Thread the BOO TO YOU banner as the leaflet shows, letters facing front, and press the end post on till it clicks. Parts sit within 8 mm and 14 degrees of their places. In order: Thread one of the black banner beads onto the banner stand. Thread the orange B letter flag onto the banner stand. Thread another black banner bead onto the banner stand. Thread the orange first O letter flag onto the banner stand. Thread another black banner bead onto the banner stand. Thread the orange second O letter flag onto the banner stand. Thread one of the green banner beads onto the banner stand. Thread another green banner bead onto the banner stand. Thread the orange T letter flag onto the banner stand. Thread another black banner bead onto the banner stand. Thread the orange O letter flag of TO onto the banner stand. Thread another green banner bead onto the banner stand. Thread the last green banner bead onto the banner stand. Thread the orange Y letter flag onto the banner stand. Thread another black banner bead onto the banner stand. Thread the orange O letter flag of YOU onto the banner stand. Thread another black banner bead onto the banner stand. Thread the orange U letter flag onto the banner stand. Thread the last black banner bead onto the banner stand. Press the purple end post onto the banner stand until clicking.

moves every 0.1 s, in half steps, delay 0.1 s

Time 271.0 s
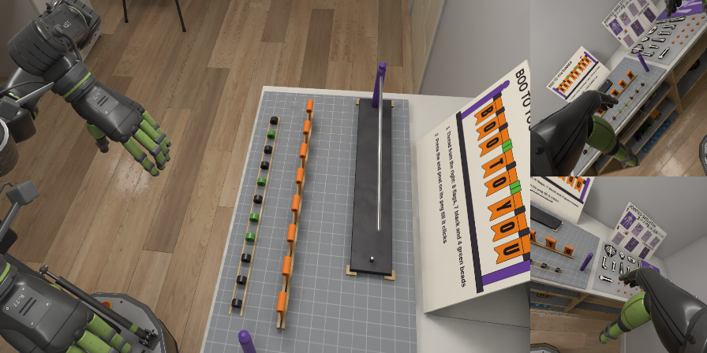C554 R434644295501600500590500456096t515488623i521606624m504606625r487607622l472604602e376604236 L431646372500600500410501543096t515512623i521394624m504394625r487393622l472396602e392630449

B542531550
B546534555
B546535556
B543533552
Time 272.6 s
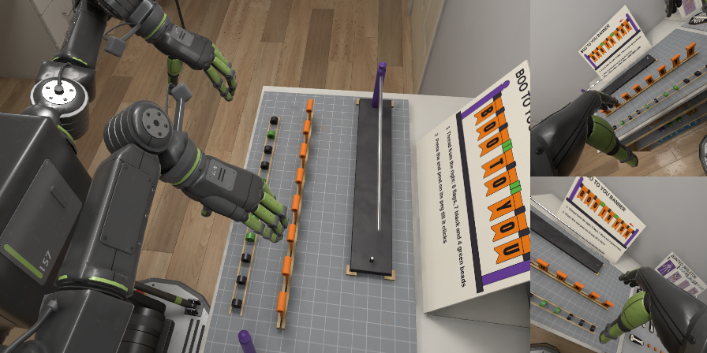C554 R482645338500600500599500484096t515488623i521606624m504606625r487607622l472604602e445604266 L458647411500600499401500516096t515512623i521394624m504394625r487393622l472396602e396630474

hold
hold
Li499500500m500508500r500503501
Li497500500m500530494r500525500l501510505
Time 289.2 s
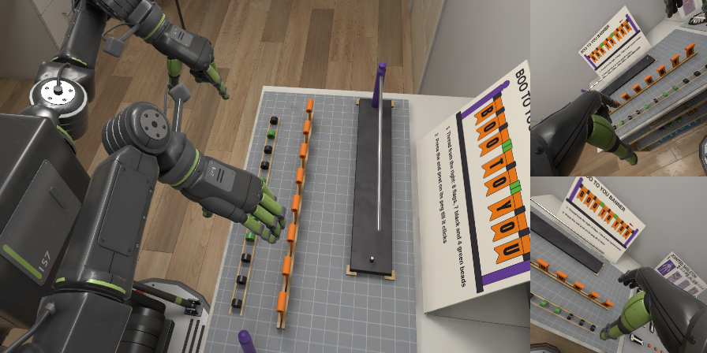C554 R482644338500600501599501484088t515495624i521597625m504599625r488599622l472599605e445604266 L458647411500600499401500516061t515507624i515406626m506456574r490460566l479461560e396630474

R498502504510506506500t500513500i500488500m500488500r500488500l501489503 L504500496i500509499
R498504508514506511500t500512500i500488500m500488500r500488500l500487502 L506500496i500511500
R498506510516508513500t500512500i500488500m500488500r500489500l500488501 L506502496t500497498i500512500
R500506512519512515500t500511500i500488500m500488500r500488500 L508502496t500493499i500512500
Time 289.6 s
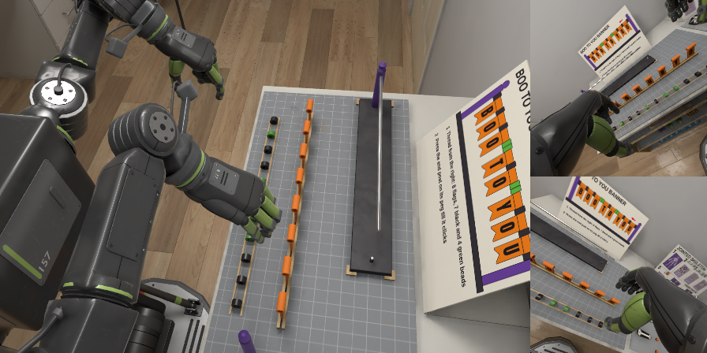C554 R482646340493599509598508480056t515511624i521581625m504584625r488584622l473582610e446606265 L459647410500600499401500516043t515496625i515420625m506456574r490460566l479461560e398631474

R500506512521514515500t500510500i500488500m500488500r500488500l500492499 L510502496t500490500i500505500
R499504514523514517500t500509500i500488500m500488500r500488500l500491499 L512504496t500489500i500504500
R499502516525516519500t500510500i500488500m500488500r500487500l500490500 L514504497t500489500
R499502518525516521500t500510500i500494500m500487500r500487500l500488500 L514504497t500494500i500501500
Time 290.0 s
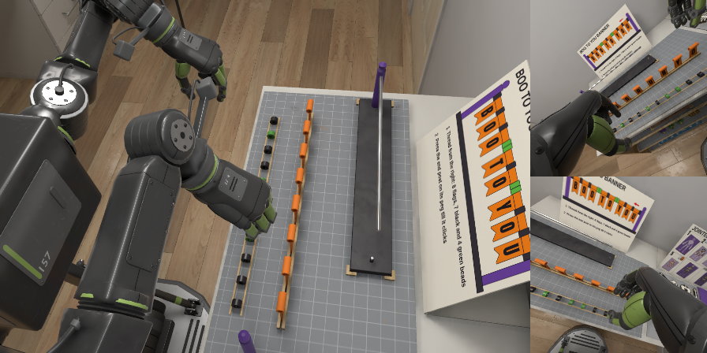C554 R482647344483595527593525472028t515523625i521566626m504568626r488569622l473571609e447610265 L462649410500600500401500516027t515484625i515428626m506456574r490460566l479461560e400632474

R499502516523516521500t500511500i500494500m500494500r500494500l500490500 L516506495t500495499i501509498m500500499r500500499l500499499
R501500516523516521500t500504500m500495500r500496500l500495500 L518508495t500497500i500501500m500500501r500499500
R501498516523518521500t500505500l500498500 L518510495t500494499i500506499m500500499
R503496516523518521500t500504499i500497499m500497499 L518514495t501486497i501511497m500500497r500500497l500500498
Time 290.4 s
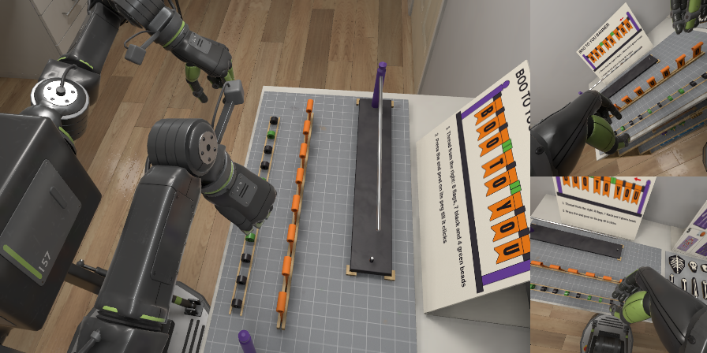C554 R482647349473584546583545467010t515533625i521558626m504558626r487559622l473561609e449616265 L466651410500600499401500516018t515478624i516432625m506456574r490460566l478461559e405633473

R503498514523518521500t500501500i500499500m500500499 L518516497t500499500i500498500m500500501r500501500l500500501
R503496514523518521500t500501500 L518518495m500500502r500500501
R504494512523518521500i500501500 L518518495
R506494512521518521500 L518518495i499497501
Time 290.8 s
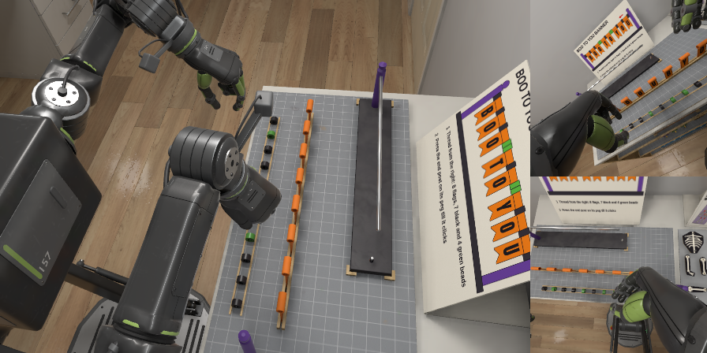C554 R483646354468570564570563466006t515536625i521557626m504558625r487558622l472560609e451621264 L471655409500600500401500516015t515474624i516432625m506456574r490460566l478461560e408635473

R508492510521518521500 L516518495
R508490508521518523500 L514518495t500501500
R510488508521518523500 L514518497
R510488508521518523500 L512520496
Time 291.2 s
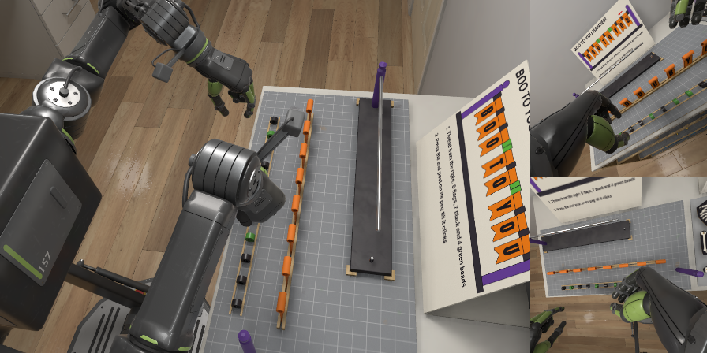C554 R485644357468552579553579469006t515536625i521558625m504558625r487558622l472560609e452626264 L475660408500600499401500516018t515476624i515430626m506456574r490460566l478461560e410636473

R510488508521518523500 L510522496
R512488504519518523500 L512522496
R514488503519518523500 L512524496
R516488503519518523500 L510522496
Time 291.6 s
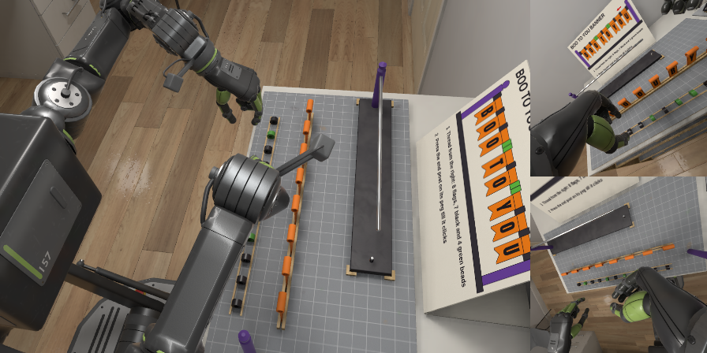C554 R489641359472534590534591476006t515536625i521558625m504558625r487558622l472560609e452630264 L478665408500600499401500516018t515476624i515430626m506456574r490460566l478461560e411637473

R516488503519518525500 L508522496
R518488501519518525500 L506524496
R520488499519518525500 L506526496
R520486499519518525500 L506526496
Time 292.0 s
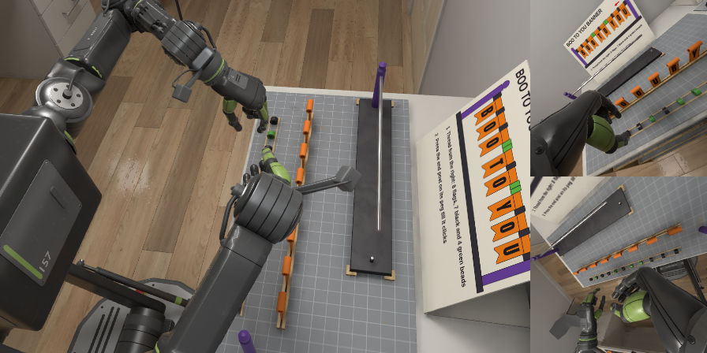C554 R494638360481516597513598487006t515536625i521558625m504558625r487558622l472560609e453634264 L480671408500600500401500516018t515476624i515430626m506456574r490460566l478461560e411638472

R520486497519518525500 L508524496
R522486495519518525500 L506524498
R524488493519518525500 L504524498
R524488493517518525500 L504524498
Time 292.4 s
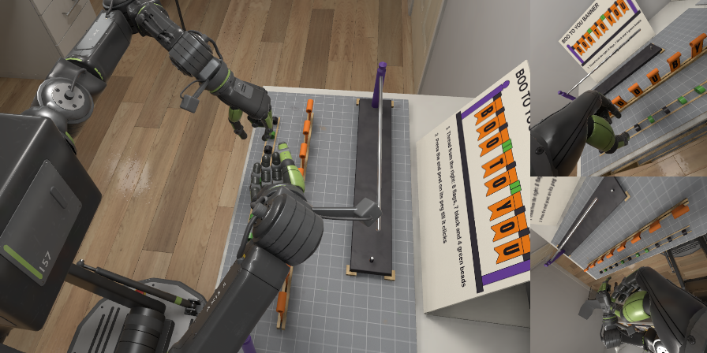C554 R500635360493499600493600501006t515536625i521558625m504558625r487558622l472560609e453639263 L482677407500600499401500516018t515476624i515430626m506456574r490460566l478461560e412639472

R526488489517518525500 L504524498
R525490487519516527500 L502524498
R527492487519516527500 L500522496
R527492487517516525500 L498522496
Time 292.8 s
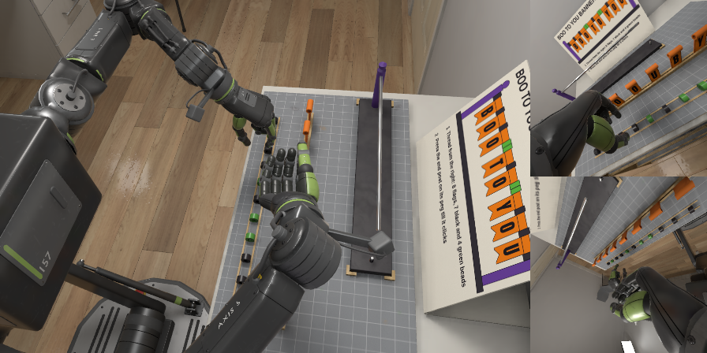C554 R506632358508485599474595517006t515536624i521558625m504558625r487558622l472560609e453642263 L483683407500600499401500516018t515476624i515430626m506456574r490460566l478461560e412639472

R527492485517516525500 L500520498
R527496481517516527500 L500516500502498498500
R529496481519516527500 L498514498
R529496481517514525500 L498512498500500500500
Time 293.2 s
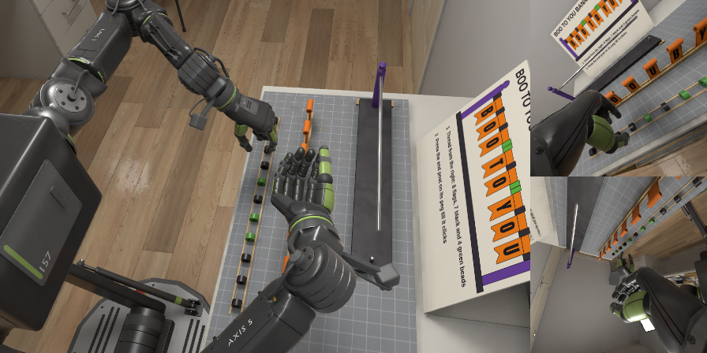C554 R514631354524475594459585533006t515536624i521558625m504558625r487558622l472560609e452646263 L484688407500600500401500515018t515476624i515430626m506456574r490460566l478461560e413640472

R529496479515512523500 L500510500
R523496483515512521500 L500508500
R519500485511510518500 L498508500
R515500487509508514500 L496506498
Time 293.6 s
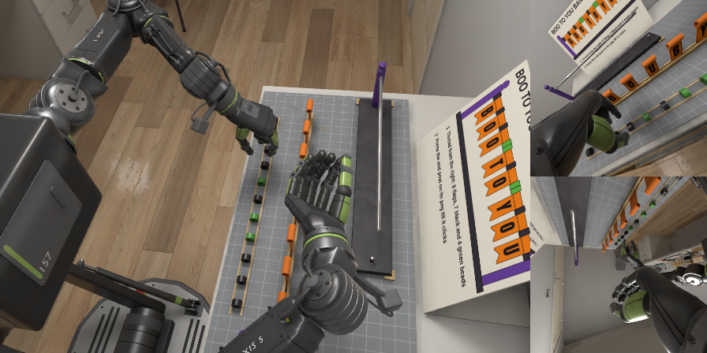C554 R521631351538470588449572547006t515536624i521558625m504558625r487558622l472560609e452649263 L484691407500600500401500515018t515476624i515430626m506456574r490460566l478461560e413640472

R510498490508506510500 L498504498
R506496492506504506500 L498502498
R502496494
R498498496502502502500
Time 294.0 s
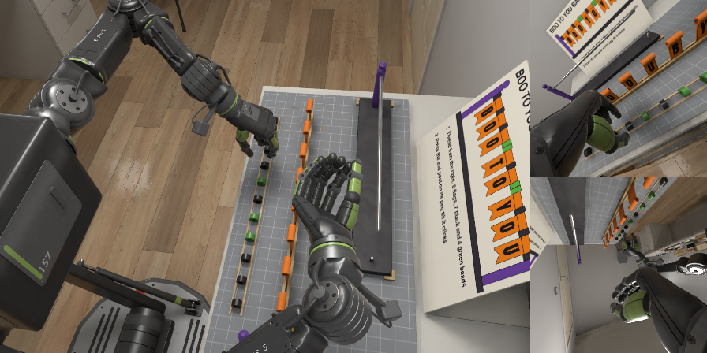C554 R524631349543469585446566552006t515536624i521558625m504558625r487558622l472560609e452651263 L484692407500600500401500515018t515476624i515430626m506456574r490460566l478461560e413641472

L498498498
R496498498500500500500
R498498498
hold
hold
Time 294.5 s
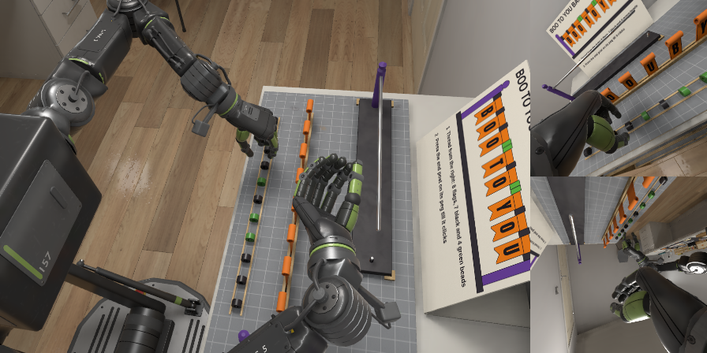C554 R524631348544469584446565553006t515536624i521558625m504558625r487558622l472560609e452651263 L484692407500600500401500515018t515476624i515430626m506456574r490460566l478461560e413641472

hold
R494496498 L496496498
R494494496 L496494498
hold
hold
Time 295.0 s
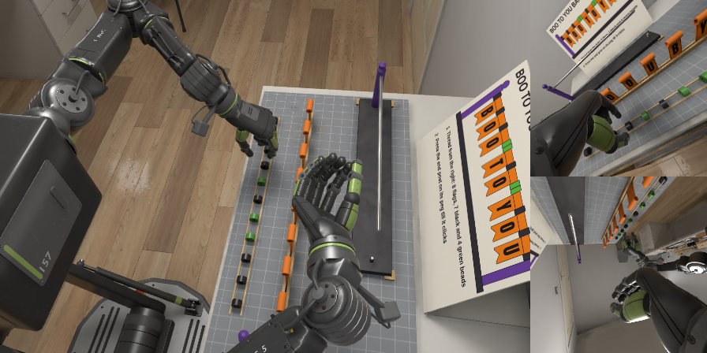C554 R523630348544469584446565553006t515536624i521558625m504558625r487558622l472560609e452651262 L484692407500600500401500515018t515476624i515430626m506456574r490460566l478461560e413641472

L498498498
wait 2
R498498496502500502500
R502500494502502504500
R508502490504504506500 L498500498
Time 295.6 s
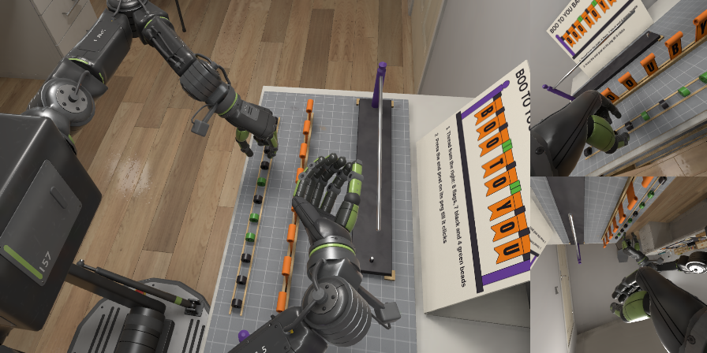C554 R524630348544468584445565553006t515536624i521558625m504558625r487558622l472560609e452651262 L484692407500600500401500515018t515476624i515430626m506456574r490460566l478461560e413641472

R515502487508506510500 L500502498
R519502483509508514500 L500502498
R521504481511508516500 L500502500
R523506477515510519500 L502504500
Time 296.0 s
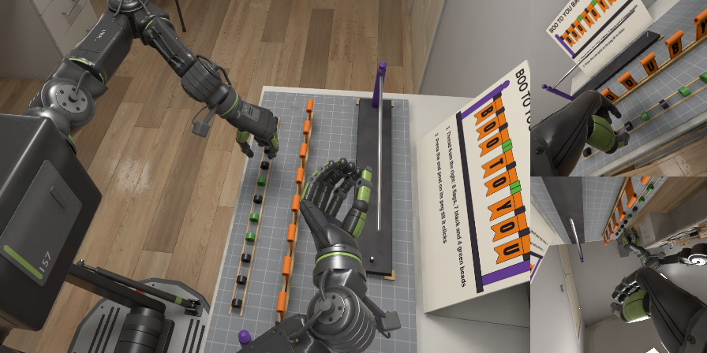C554 R527631345550468580443558558006t515536624i521558625m504558625r487558622l472560609e451652263 L484693407500600500401500515018t515476624i515430626m506456574r490460566l478461560e413641472

R527508475515512523500 L502506498
R529508473515512523500 L500506496
R529508473515512521500 L500508498
R527512473515510523500 L500508498
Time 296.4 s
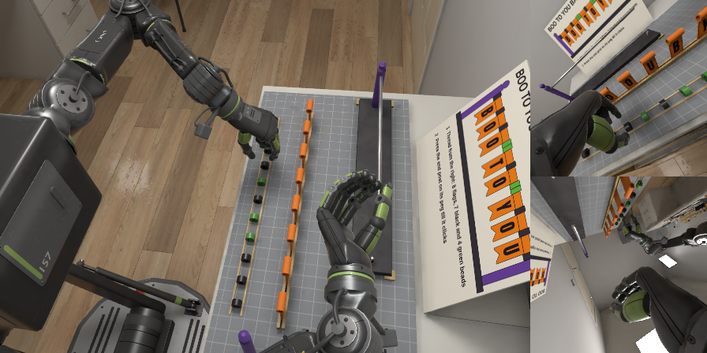C554 R534633340562469572440541569006t515536625i521558625m504558625r487558622l472560609e451655263 L485694407500600500401500515018t515476624i515430626m506456574r490460566l478461560e414642472

R527514473517510523500 L500508498
R527514471517512521500 L500508498
R527516469515510521500 L498508498
R527516467515510523500 L498508498
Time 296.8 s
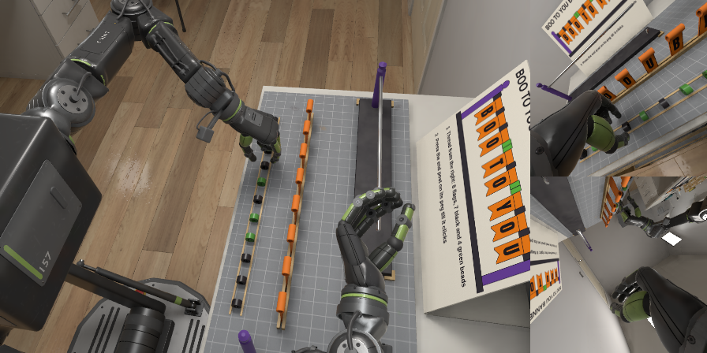C554 R541637334572471563441521578006t515536625i521558625m504558625r487558622l472560609e451658264 L485697407500600500401500515018t515476624i515430626m506456574r490460566l478461560e414643472

R527516469517510523500 L498508498
R525518469517510521500 L498508500
R523520469517512521500 L498508500
R523518465517512521500 L498508498
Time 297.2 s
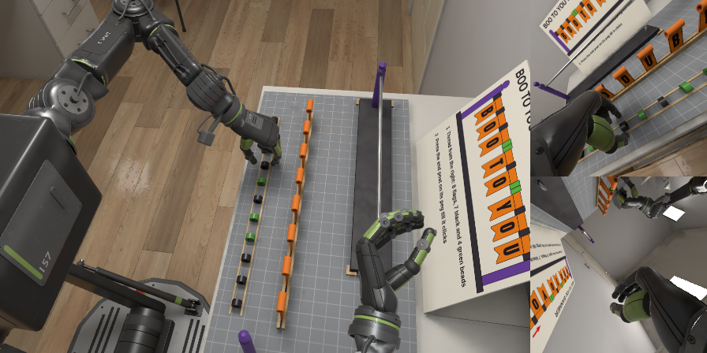C554 R548641327581477554445501583006t515536624i521558625m504558625r487558622l472560609e451659265 L486699407500600500401500515018t515476624i515430626m506456574r490460566l478461560e414643472

R523520465515510521500 L498506496
R521518469515508519500 L498504498
R517516473513508515500 L498504498
R511512478510506512500 L498504498
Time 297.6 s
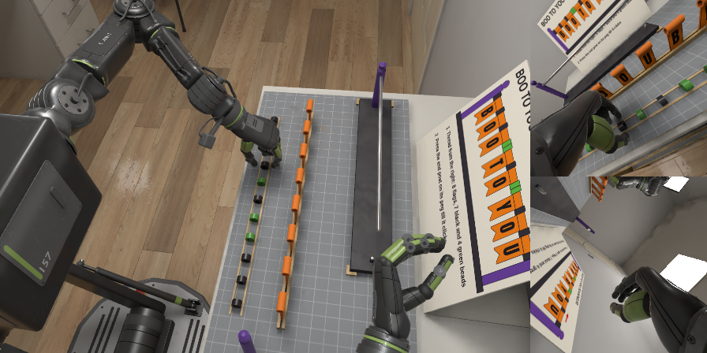C554 R554646319588484545452482586006t515536624i521558625m504558625r487558622l472560609e450661266 L486701407500600500401500515018t515476624i515430626m506456574r490460566l478461560e414644472

R507508484508504508500 L498502498
R504504488506504506500
R502502492
hold
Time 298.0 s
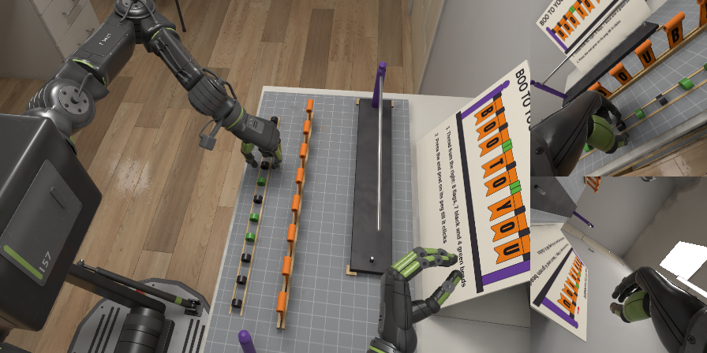C554 R557649315590488541457474586006t515536625i521558625m504558625r487558622l472560609e450662266 L486702407500600500401500515018t515476624i515430626m506456574r490460566l478461560e415644472

hold
Lt500497500i500504500
L496498498t500496500i500506500
Li500506500
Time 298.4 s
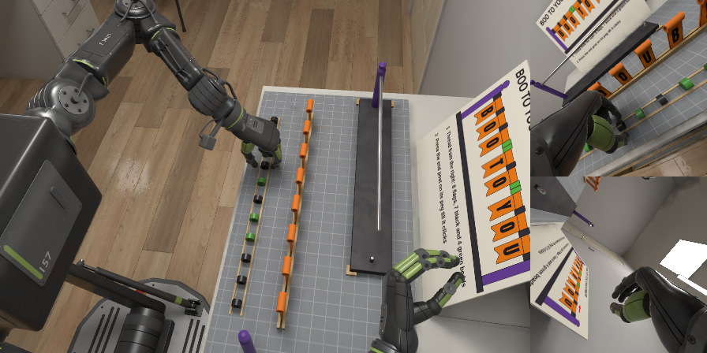C554 R557649315591489541458473587006t515536624i521558625m504558625r487558622l472560609e450662266 L486702407500600500401500515016t515475624i515432626m506456574r490460566l478461560e415644472

L498498500t500496501i501506500
Li501506500
Lt500496500i501506500
L498498498t500494500i500506500
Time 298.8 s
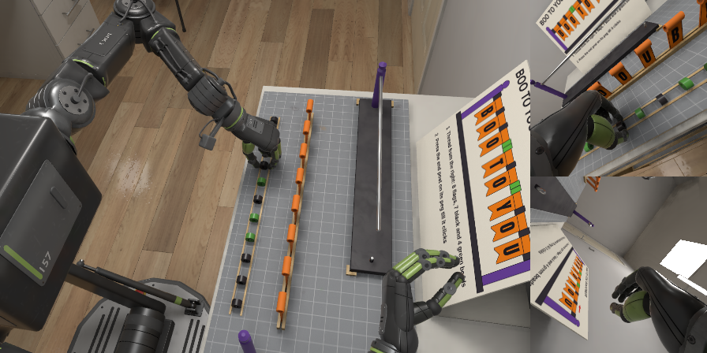C554 R557649315591489541458473587006t515536624i521558625m504558625r487558622l472560609e450662266 L486702407500600500401500515008t515471625i516439626m506456574r490460566l478461560e415644472

Lt500495499i500504499l501500499
Lt500491497i501508496m500500498r500500498l501500498
Lt501490497i502510496m500500497r500500497l501500497
Lm500500497r500500497
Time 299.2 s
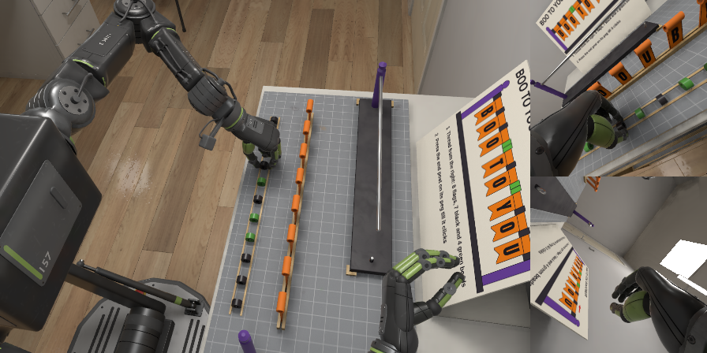C554 R557649315591489541458473587006t515536624i521558625m504558625r487558622l472560609e450662266 L486702407500600500401500515006t515469625i516440626m506456573r490460565l479460559e415644472

Lm500500497r500500497l501500497
L498494498m500500497r500500497
L496490498
L496482498i501509497m500500497r500500497l500500498
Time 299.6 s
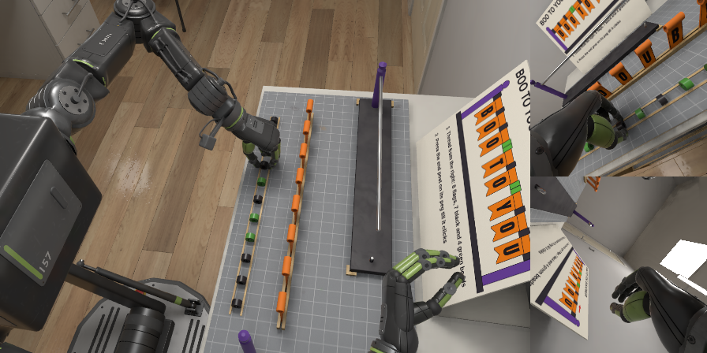C554 R557649315591489541458473587006t515536624i521558625m504558625r487558622l472560609e450662266 L486702407500600500401500515006t515469625i516440626m506456569r490460561l479460555e415644472

L496472500
L498462500m500500497r500499497l500500498
L498454498
L498444498m500500497l500499498
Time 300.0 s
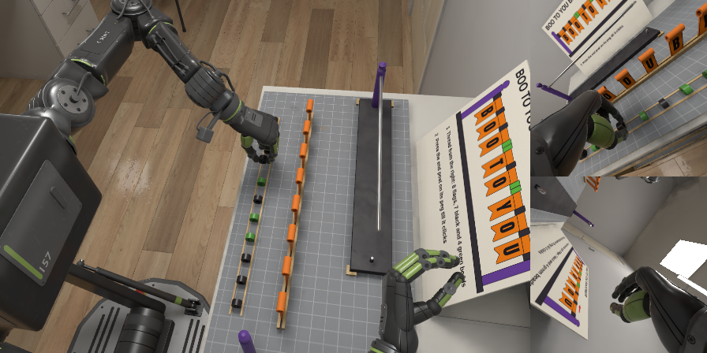C554 R557649315591488541458473587006t515536624i521558625m504558625r487558622l472560609e450662266 L485695407500600500401500515006t515469625i516441626m506456566r490460558l479460553e414643472

L500436496
L507434482m500499498r499499499
L517434465
L530448445m500499499r500499499l500499499e594558459
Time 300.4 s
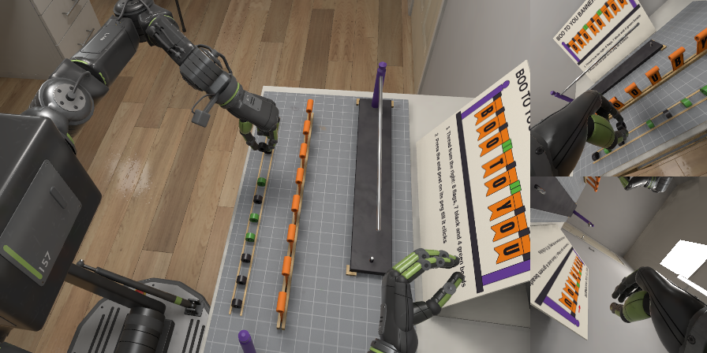C554 R557649315591488541458473587006t515536625i521558625m504558625r487558622l472560609e450662266 L487682404500600500401500515006t515469625i516441626m506455564r490459557l478459552e416644471

L539470429
L545484422
L545492422r500499499
L543494422
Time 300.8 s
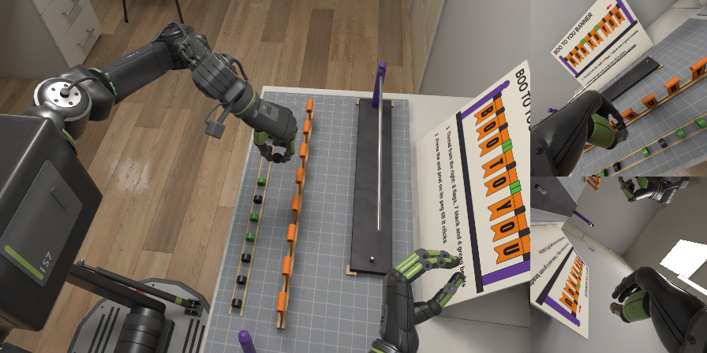C554 R557650315591489541458473587006t515536624i521558625m504558625r487558622l472560609e450662266 L496676389500600500401500515007t515469625i516441625m506455563r490458556l478458551e438656459

L541494421
L541496421
L543496422
L543494422
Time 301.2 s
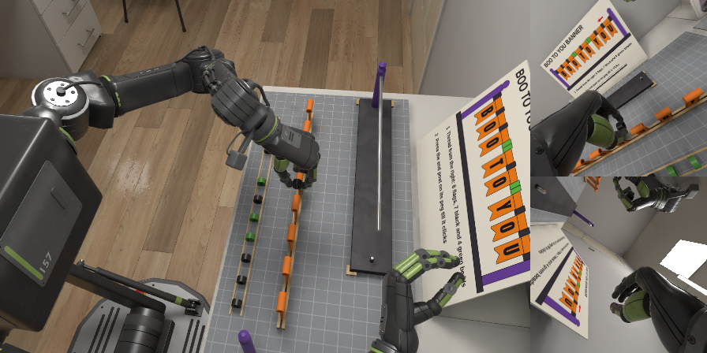C554 R557649315591489541458473587006t515536624i521558625m504558625r487558622l472560609e450662266 L506675372500600500401500515007t515469625i516441625m506455563r490457556l478458551e455660442

L543492422
L543492422
L543494424
L547496430e529482431
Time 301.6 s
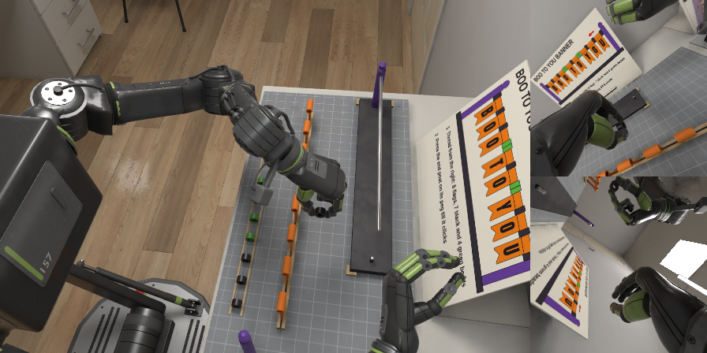C554 R557649315591488541458473587006t515536624i521558625m504558625r487558622l472560609e450662266 L516674355499600500401499515007t515469625i516441625m506455563r490457556l478458551e465660425

L552496438
L556498454
L557502470
L553500484
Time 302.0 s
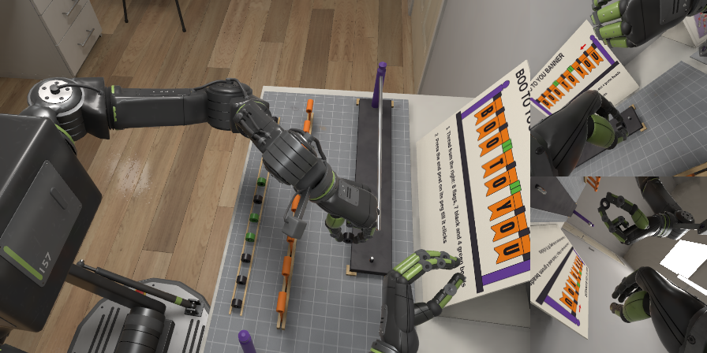C554 R557650315591488541458473587006t515536624i521558625m504558625r487558622l472560609e450662266 L528674342499600501401499515007t515469625i516441625m506455563r490457556l478458551e471656410

L548500494
L536500503
L524496513
L513496515
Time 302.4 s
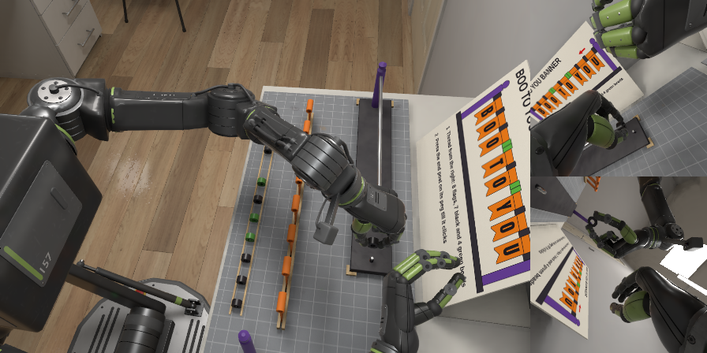C554 R557650315591488541458473587006t515536624i521558625m504558625r487558622l472560609e450662266 L538675341499600500401499515007t515469625i516441625m506455563r490457556l478458551e472654404

L506498510
L500498506
hold
hold
